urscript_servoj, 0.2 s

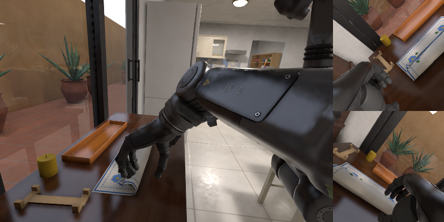R joints 77 22 -86 128 11 -98 85, 452 15 871, 39 7 -92, 90 16 40, 40, tips 15 19 125, 21 74 126, 4 74 125, -13 74 122, -27 77 109. L joints 115 69 -102 134 63 -72 67, 434 241 913, 0 0 -100, -100 5 0, 40, tips 15 -19 124, 21 -74 125, 4 -74 125, -13 -75 122, -27 -76 110. Torso joints 206. Base. Camera 331 531 1145, 21 -94 -28, -97 -23 6
servoj([1.3386, 0.3846, -1.5016, 2.2374, 0.1949, -1.7052, 1.4783]) # right
rq_move(149) # right
set_thumb([0.015, 0.019, 0.125]) # right
set_index([0.021, 0.074, 0.126]) # right
set_middle([0.004, 0.074, 0.125]) # right
set_ring([-0.013, 0.074, 0.122]) # right
set_little([-0.027, 0.077, 0.109]) # right
servoj([2.0002, 1.2049, -1.7879, 2.3311, 1.1026, -1.2514, 1.1700]) # left
rq_move(148) # left
set_thumb([0.015, -0.019, 0.124]) # left
set_index([0.021, -0.074, 0.125]) # left
set_middle([0.004, -0.074, 0.125]) # left
set_ring([-0.013, -0.075, 0.122]) # left
set_little([-0.027, -0.076, 0.110]) # left
set_torso([0.206])
set_base([0.000, 0.000, 0.0000])

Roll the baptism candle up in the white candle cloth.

servoj([1.3183, 0.3415, -1.5493, 2.2638, 0.0870, -1.7745, 1.5159]) # right
rq_move(150) # right
set_index([0.021, 0.073, 0.126]) # right
set_middle([0.004, 0.074, 0.126]) # right
set_little([-0.028, 0.076, 0.109]) # right
servoj([2.0001, 1.2070, -1.7864, 2.3334, 1.1051, -1.2524, 1.1680]) # left
set_index([0.021, -0.075, 0.125]) # left
set_ring([-0.012, -0.074, 0.122]) # left
set_little([-0.027, -0.077, 0.110]) # left
set_base([0.000, 0.000, 0.0001])
